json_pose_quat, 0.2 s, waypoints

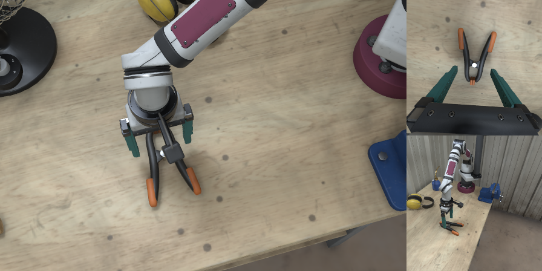R 300 401 57, 0 0 -100, 70 72 0, 80. Camera 91 634 812, 19 -34 -92, -87 -49 1
{"arm": {"position": [0.300, 0.401, 0.057], "rotation": [0.001, 0.376, 0.927, 0.001], "gripper": 0.080}}

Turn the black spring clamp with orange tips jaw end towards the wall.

{"arm": {"position": [0.300, 0.401, 0.109], "rotation": [0.001, 0.382, 0.924, 0.000]}}
